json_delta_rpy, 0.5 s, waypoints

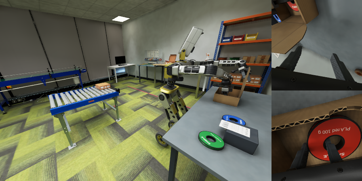R 467 70 819, 17 0 -98, -2 100 0, 40. L 567 349 970, 35 -68 -64, 50 72 -49, 70. Base. Camera 516 -1115 1282, -70 62 -36, 68 73 -6

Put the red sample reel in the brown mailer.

{"right": {"position": {"x": 0.3, "y": -1.2, "z": 2.8}, "grip": 0.54}, "left": {"position": {"x": -0.1, "y": 0.0, "z": 0.0}}, "base": {"forward": 0.0, "left": 0.1, "turn_left": 0.0}}
